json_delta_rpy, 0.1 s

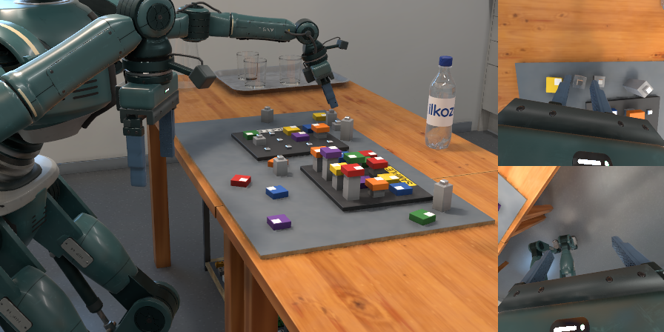R 355 -324 974, 0 0 -100, 0 -100 0, 110. L 520 647 817, 36 11 -93, 28 -96 0, 36. Base. Camera 678 -1183 1308, -20 92 -35, 98 21 0

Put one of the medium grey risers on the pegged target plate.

{"left": {"position": {"x": 0.0, "y": 0.3, "z": -6.8}, "rotation": {"roll": 0.0, "pitch": 0.0, "yaw": 0.3}}}
